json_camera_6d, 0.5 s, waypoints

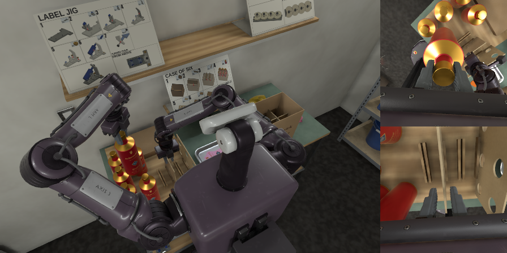R -108 173 1227, 4 67 75, 89 -36 27, 22. L -261 44 921, 4 67 74, 31 -71 62, 31. Base. Camera 1214, -4 -66 -75
{"right": {"position": [-0.108, 0.173, 1.227], "rotation": [-0.449, -0.655, 0.608, 0.893, -0.356, 0.275], "gripper": 0.022}, "left": {"position": [-0.261, 0.044, 0.921], "rotation": [-0.949, -0.211, 0.236, 0.314, -0.715, 0.625], "gripper": 0.031}, "base": [0.000, 0.000, 0.000]}

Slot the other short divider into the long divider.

{"right": {"position": [-0.106, 0.201, 1.258], "rotation": [-0.449, -0.654, 0.609, 0.892, -0.363, 0.267], "gripper": 0.022}, "left": {"position": [-0.261, 0.043, 0.920], "rotation": [-0.949, -0.212, 0.235, 0.314, -0.715, 0.625], "gripper": 0.000}, "base": [0.000, 0.000, 0.000]}
